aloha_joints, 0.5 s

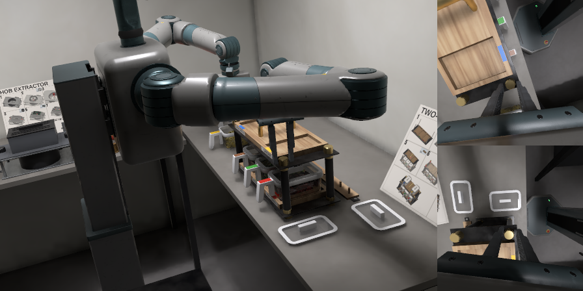R joints 88 33 -93 135 -94 88 25, 408 -108 208, 0 -1 -100, -98 21 0, 36. L joints 97 65 -104 137 86 -82 -29, 416 305 208, 0 0 -100, -98 21 0, 36. Torso joints 781. Base. Camera -117 -1295 820, 25 89 -39, 94 -32 -12
[1.699, 1.130, -1.822, 2.400, 1.507, -1.435, -0.511, 0.28, 1.536, 0.568, -1.629, 2.365, -1.646, 1.544, 0.438, 0.28, 0.781, 0.000, 0.000, 0.000]

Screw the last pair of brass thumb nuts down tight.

[1.702, 1.133, -1.826, 2.418, 1.501, -1.436, 0.286, 0.00, 1.562, 0.570, -1.655, 2.356, -1.644, 1.515, -0.352, 0.00, 0.780, 0.000, 0.000, 0.000]
